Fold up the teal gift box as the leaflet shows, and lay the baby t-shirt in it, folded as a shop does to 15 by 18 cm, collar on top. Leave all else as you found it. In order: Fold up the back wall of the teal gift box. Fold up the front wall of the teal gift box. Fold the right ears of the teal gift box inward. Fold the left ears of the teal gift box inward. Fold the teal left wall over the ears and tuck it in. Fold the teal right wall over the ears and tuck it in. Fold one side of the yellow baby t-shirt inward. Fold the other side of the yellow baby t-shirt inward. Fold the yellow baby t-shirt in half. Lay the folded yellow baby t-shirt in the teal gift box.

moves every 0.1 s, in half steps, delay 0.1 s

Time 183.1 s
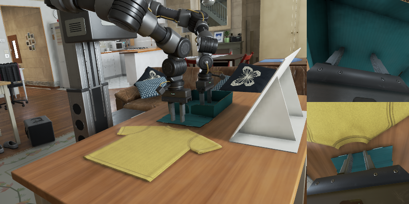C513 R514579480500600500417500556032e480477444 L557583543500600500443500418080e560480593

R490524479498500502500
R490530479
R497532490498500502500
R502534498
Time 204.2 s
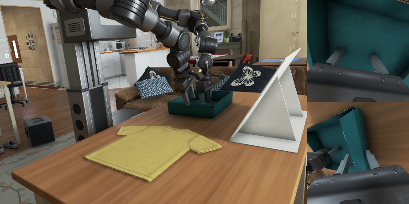C513 R532567509521593531448537423047e484474448 L557583543501600499443500418080e560480593

R510572497483500512500
R508544499481500512495
R504536498479500514500
R504534500477500514494
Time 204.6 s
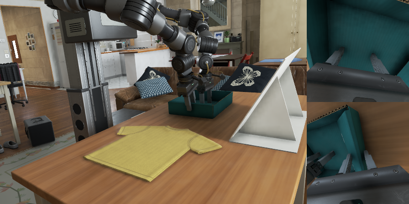C513 R533575509513597520445524420036e490476459 L557583543500600500443500418080e560480593

R504534498479500514500
R504536500481500512497
R502540498483500512500
R502542498485500509500
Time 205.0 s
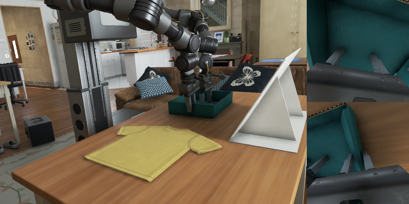C513 R533578508504600506444507418029e494477470 L557583543501600500443500418080e560480593

R502536498491500507500
R502530498
hold
hold
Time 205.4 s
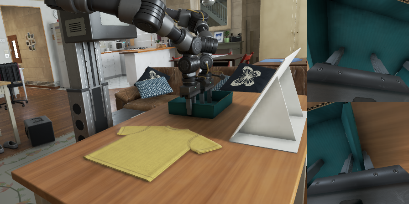C513 R533581508500600500444501417028e496478474 L557583543500600500443500418080e560480593

hold
hold
R502516498498502500490
R502514496498500500490
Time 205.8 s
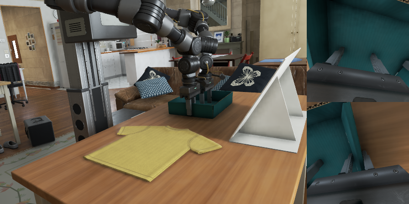C513 R532581508501600500443501418027e495478474 L557583543500600500443500418080e560480593

R499514494500500502490
R500516496500500502490
R499516494500500502490
R502516496500500500493
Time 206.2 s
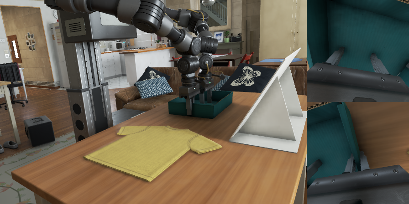C513 R531581506501600500443501418011e495478472 L557583543500600500443500418080e560480593

R502516498500500502494
R502516498498500502495
hold
R502516498500500500500
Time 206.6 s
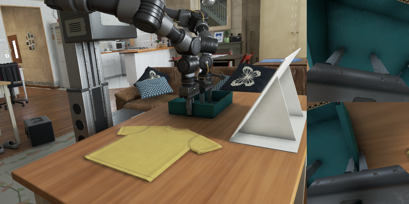C513 R531581506500600500443500418008e495478472 L557583543500600500443500418080e560480593

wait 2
R502518496494500505500
R499520494489500507500
R499520494485500511500
R499522492481500514500
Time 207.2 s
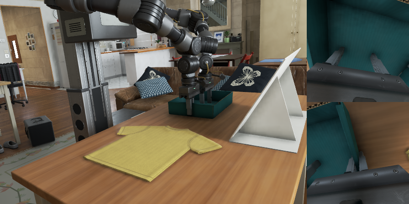C513 R531581506499600498444498417009e496478475 L557583543501600500443500418080e560480593

R499522492477500516500
R497524490475500516500
R497524492479502514495e508518570
R499524492483502512494
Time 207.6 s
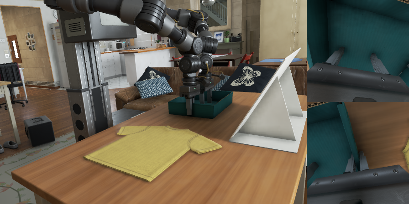C513 R531581505494599491444489418013e497479482 L557583543501600500443500418080e560480593

R499524492487500509493
R499524494489500507493
hold
hold
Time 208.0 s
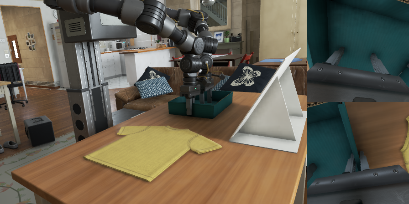C513 R531581505493599490444487418014e497479483 L557583543501600500443500418080e560480593

hold
hold
R499524494
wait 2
R499526494487500509500
R499526492485500509500
R499528492483500512500
R499528492481500512500
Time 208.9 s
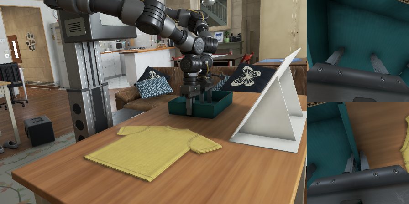C513 R531581505492599488444486418014e498479485 L557583543501600500443500418080e560480593

R499530492481500512500
R499530492481500512500
R499532492483500512500
R499532492483500512500
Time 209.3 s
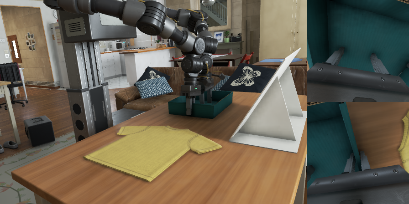C513 R531581505489598484445480419018e498480491 L557583543501600500443500418080e560480593

R499532492
R499534492
hold
hold
hold
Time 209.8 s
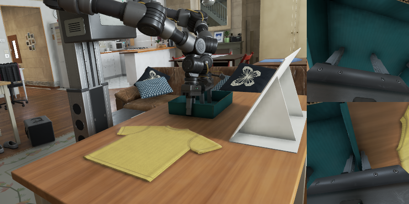C513 R530581505487597481445477420019e498481493 L557583543501600499443500418080e560480593

R499534492
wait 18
R499530492492502505515
R499524492494502503500
R499522494498500500500
R504516502506500495500
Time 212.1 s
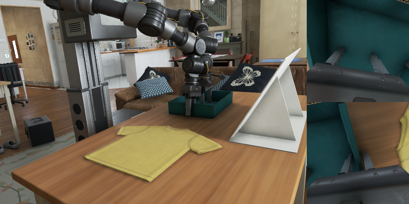C513 R530581504487597481445477420033e498481491 L557583543501600500443500418080e560480593

R507504505513500493500
R509488509521500488495
R511466505525500484500
R509454505525500484492
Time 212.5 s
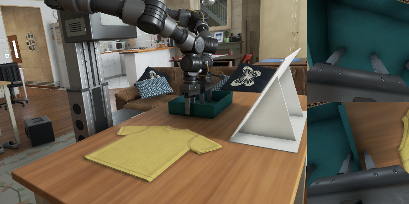C513 R530579505492599489444486418034e497478482 L557583543500600500443500418080e560480593

R509452505517500490500
R509462507
R509484507
R506504503
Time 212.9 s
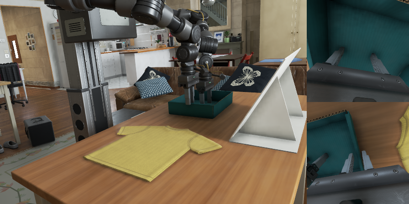C513 R531566506501600500443500418026e496470468 L557583543500600500443500418080e560480593

hold
hold
hold
R504520504500500500481
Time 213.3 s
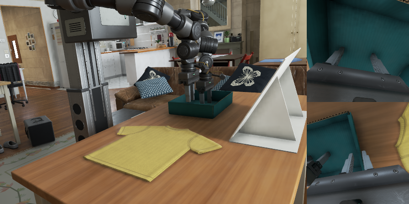C513 R532566507500600500443500418026e496470468 L557583543500600500443500418080e560480593

R507522507500500500474
R509524507
R508526503
R506528499
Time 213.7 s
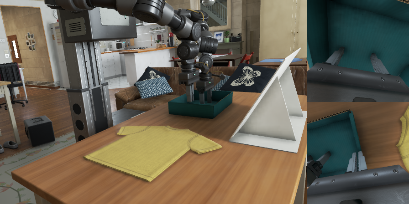C513 R532566508500600500443500418000e496470469 L557583543500600500443500418080e560480593

R506530499
R506530499
R504532500
R504534500
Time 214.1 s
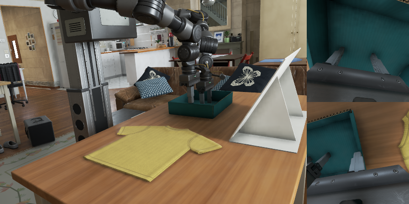C513 R533568508500600500443500418000e496472470 L557583543501600500443500418080e560480593

R504538498
R502540498
R502540498
hold
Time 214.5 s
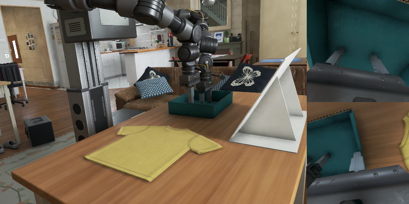C513 R533569508501600500443500418000e496472471 L557583543501600499443500418080e560480593

hold
R502522496502500502514 L500526502502500502497
R499502494502502502508 L500512502502500502494
R497482492502504500500 L500498502
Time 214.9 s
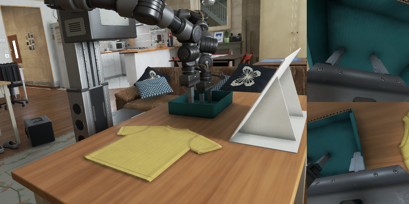C513 R533568508500600500443500418004e496471470 L557583543500600500443500418075e560480593

R495468490500510500500 L502484502500498500497
R491460491500520500500 L498474500500490500500
R487462489500528500506 L496476502500480500497
R486466483500534500500e493470469 L500478500500470500500
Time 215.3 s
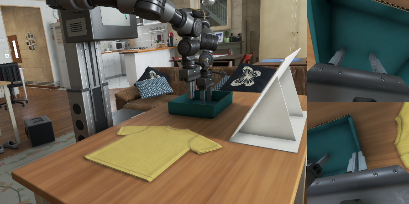C513 R532561506500600500438500422006e496467466 L557578543500600500445500417071e562477594

R486470479500536500509e493462469 L502480500500462500497
R484474475500536500500e495456472 L502480500500458500500
R479476474500536500503e491454469 L500480500500458500500
R477478470500536500500e487462465 L498478500500458500500
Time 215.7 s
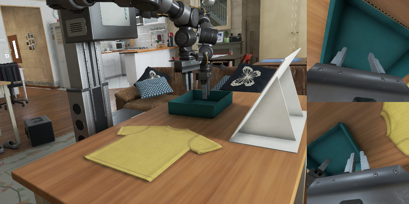C513 R529551502501600500420500441018e494458458 L557570543500600500469500405065e563474597

R475480468500534502500e485464465 L500478500500458500495
R475482466500534502500e483474463 L502478500500458500500
R475486464500536500505e481470464 L502480500500458500497e506476499
R475490464500536500500 L500480500500458500500e506472497
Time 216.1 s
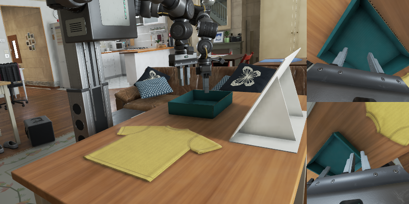C513 R524544496500600500408500461023e490452451 L557563544500600500497500400057e564471598

R474492462500534500503 L500478498500458500497e506466495
R472496462500534502500e474480462 L498478500500458502500e506468497
R472498460500536500503e475470466 L500478500500458500497e508454495
R472500458500536500500e473472464 L500478500500458500500
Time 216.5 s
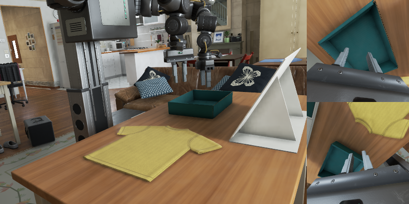C513 R519540489500600500401500484029e485447444 L557556543500600500526500403051e566463598

R470502459500536502503 L500478498500458500497e504466496
R470502457500534502500 L498476498500458502500e503464494
R468504459500534500500 L498478498500458500497e503456492
R468508457500536500500 L498480498500458500500e503464494
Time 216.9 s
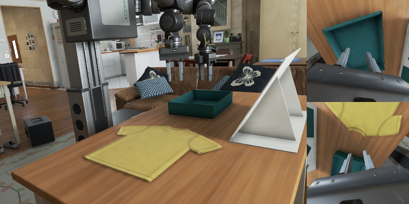C513 R513538480500600500400500508032e479445436 L557549543500600500552500415045e566456597

R470508459500536500505 L500478498500458500500e502470498
R470510459500536500500 L500480498500458502500e502464496
R470510459500534500503 L500476496500458502495e500460496
R468514459500534500500 L498480496500458500500
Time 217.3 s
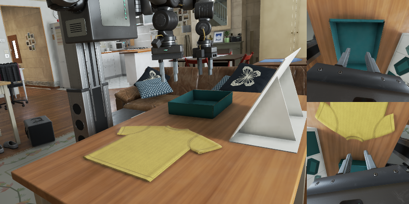C513 R507536472500600500405500532040e471444429 L557542543500600500574500433041e567448597

R470512461500534500500 L497480494500460500500e500470498
R481510474500522500500 L498492496500474500500
hold
hold
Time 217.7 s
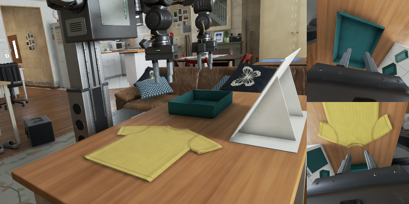C513 R502536466501600500413501549040e466444425 L556536542500600500587500451040e566444596

R500514502 L502514502
hold
hold
hold
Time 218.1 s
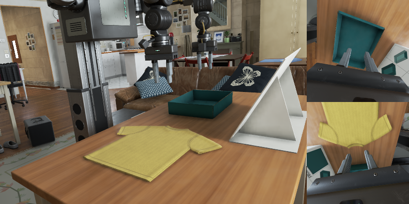C513 R502536466500600500413500549040e466444425 L557537542500600500587500451040e566444596

R496512498 L498514500
L498514500
hold
hold
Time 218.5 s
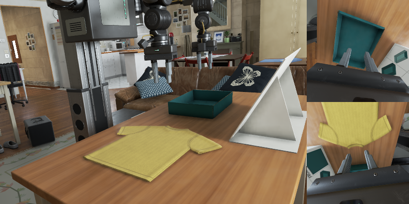C513 R502536466500600500413500549040e465444424 L556536542500600500587500451040e566444596

B500500499
B500500494
B500500485
B500500475
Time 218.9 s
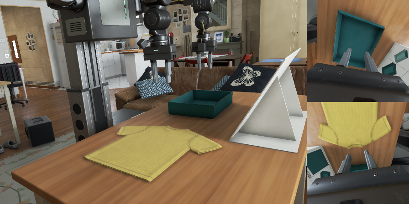C513 R500536465500600500414500550040e463444424 L556536540500600500586500449040e567444594

R498516496500502500500 B500500466
L498512496 B500500457
R496514498 B500500450
B500500444
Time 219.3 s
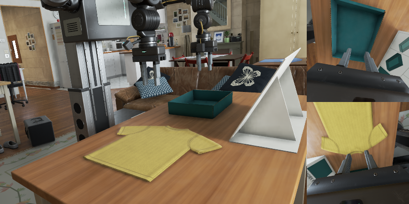C513 R487536456500600500421500561040e446444420 L552536524500600500579500439040e569444577

B500500437
B500500431
R498514498 L498514498 B500500426
B500500422
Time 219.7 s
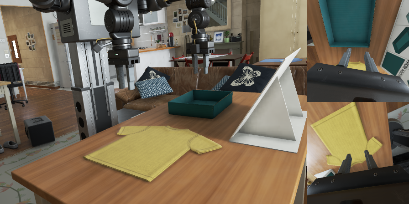C513 R464536446500600500434500576040e416444419 L541536500500600500565500424040e568444548

B500500419
B500500418
B500500416
B500500416
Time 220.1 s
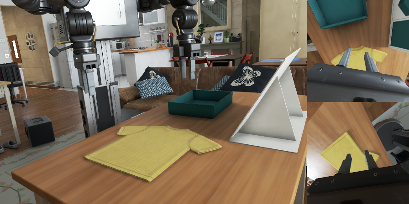C513 R433536441500600500455500589040e380444426 L521536474500600500545500411040e560444514

B500500418
B500500419
B500500423
B500500426
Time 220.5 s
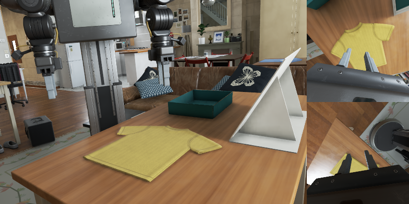C513 R404536442500600500477500597040e348444441 L496536454500600500523500403040e543444484

B500500431
B500500437
B500500444
B500500451
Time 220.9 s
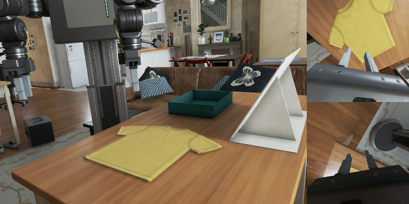C513 R380536449500600500496500600040e326444458 L474536443500600500504500400040e525444463

B500500459
R504514500 L504514502 B500500466
B500500476
B500500485
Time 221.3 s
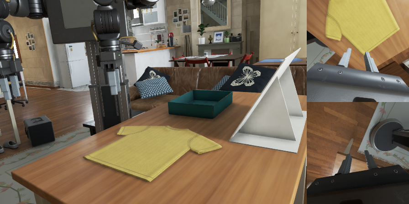C513 R369536454500600500506500600040e316444469 L461536439500600500494500400040e515444453

R504512500 L504514500 B501500494
B508500499
B521500501
B536500500
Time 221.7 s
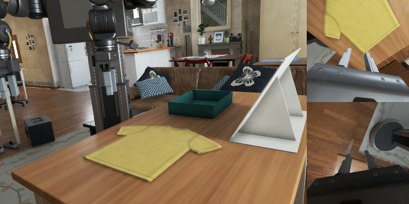C513 R368535454500600499507501600040e315444469 L460536437500600499493499400040e514444451

B547500500
B554500501
B556500501
B553500500
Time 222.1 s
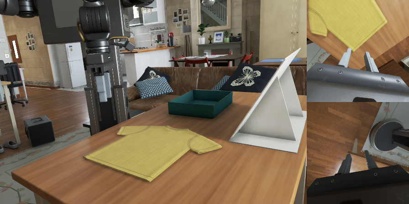C513 R366536429500600500507500600040e313444444 L458537412500600500493500400040e512444427

B546500500
B534500500
B520500500
B507500503
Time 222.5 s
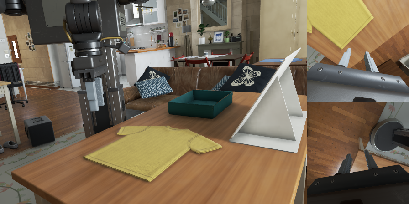C513 R363539413501600501508499600040e313445429 L455539396501600501493501400040e512446412

B500500511
B498500524
R546480524 L546498524498498504500 B497500539
B497500551
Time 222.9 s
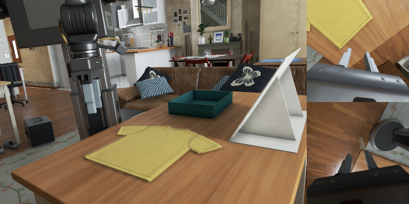C513 R370538410501600499501501600040e325443419 L462537399501600500499500400040e527445420

L522504504 B497500560
R495506494502500500500 L495504494 B498501567
R477512490 B500501571
B501501575
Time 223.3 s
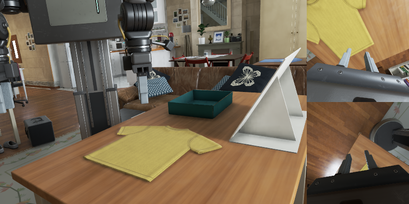C513 R398536406499600499481501598040e343444404 L491538414499600499519500402040e540445440

B502501578
B503501577
B502500574
B501500570
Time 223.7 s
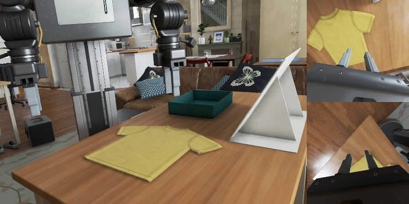C513 R424538399500600500460500592040e370445389 L513538428500600501540501409040e553446465

B500500563
B499500554
B499500543
R496516496 B499500531
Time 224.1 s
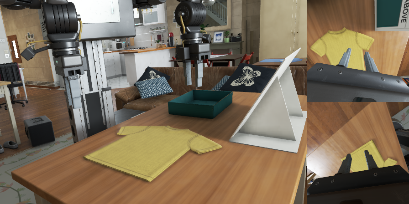C513 R445536402500600500445500584040e394444382 L528536445500600500555500417040e562444488

B499500518
R498514500 L498514498
R496514502
R496514500
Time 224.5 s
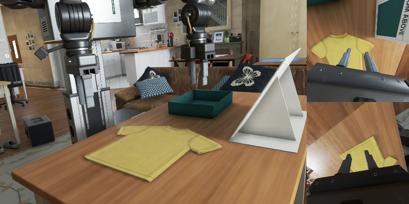C513 R449536403500600500442500582040e398444381 L530536448500600500558500418040e563444492

hold
hold
hold
hold
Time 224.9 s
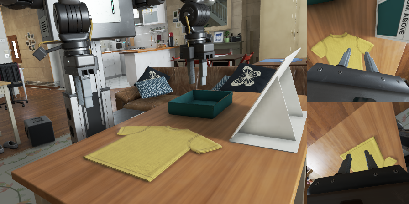C513 R448536403500600500442500582040e398444381 L530536448500600500558500418040e563444492

hold
hold
hold
hold
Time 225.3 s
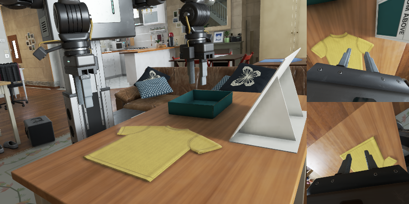C513 R448536403500600500442500582040e398444381 L530536448500600500558500418040e563444492

R527512489500494500500 L508516479500494500500
R554522479500488500500 L514532459500488500500
R574536471500484500500 L519548446500484500500
R575548469500482500503 L519560448500484500500
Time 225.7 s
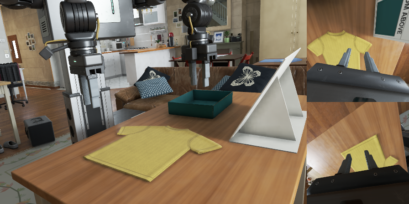C513 R456537399500600500437500578040e404446382 L532539442500600501563501422040e560447489

R573552469500482500500 L519560450500484500500
R572554471498484498500 L518560454498482500500
R566556476498484498495 L516562456498482498500
R562560476498484500500 L516564458498484498500
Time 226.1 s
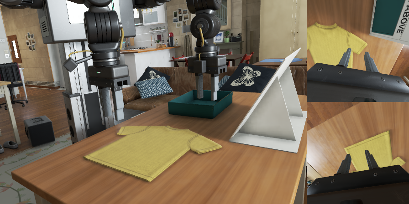C513 R470545394500600500429500570043e416451386 L536549432500600500571501430040e555454483

R560566476500484500500 L514568460500484500500
R558572477500484500497 L515572464500484500500
R552580479500486498500 L513576471500486500500
R546584482498488498500 L510578477498488498500
